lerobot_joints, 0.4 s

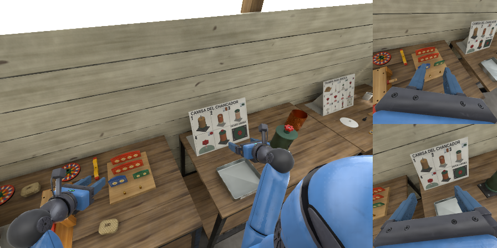R joints 45 -1 138 28 -88 157, 453 -440 310, 81 -14 -57, -17 -99 0, 94. L joints 5 -1 138 28 -88 157, 510 148 309, 71 -41 -57, -50 -86 0, 44. Torso joints 728. Base. Head -23 42. Camera 107 -33 861, 68 -29 -67, -39 -92 0
{"right_j1.pos": 45.1, "right_j2.pos": -1.0, "right_j3.pos": 138.3, "right_j4.pos": 28.3, "right_j5.pos": -88.1, "right_j6.pos": 157.1, "right_grip.pos": 100, "left_j1.pos": 5.0, "left_j2.pos": -1.0, "left_j3.pos": 138.4, "left_j4.pos": 28.1, "left_j5.pos": -88.1, "left_j6.pos": 156.8, "left_grip.pos": 46, "t1.pos": 728.4, "forward.pos": 0.0, "left.pos": 0.0, "turn_left.pos": 0.0, "pan.pos": -23.0, "tilt.pos": 42.4}

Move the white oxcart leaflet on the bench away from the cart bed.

{"right_j1.pos": 45.2, "right_j2.pos": -0.1, "right_j3.pos": 138.8, "right_j4.pos": 28.4, "right_j5.pos": -89.3, "right_j6.pos": 157.6, "right_grip.pos": 100, "left_j1.pos": 5.0, "left_j2.pos": -0.3, "left_j3.pos": 138.9, "left_j4.pos": 28.0, "left_j5.pos": -89.2, "left_j6.pos": 157.4, "left_grip.pos": 46, "t1.pos": 685.9, "forward.pos": 0.0, "left.pos": -0.1, "turn_left.pos": 0.0, "pan.pos": -23.0, "tilt.pos": 42.4}
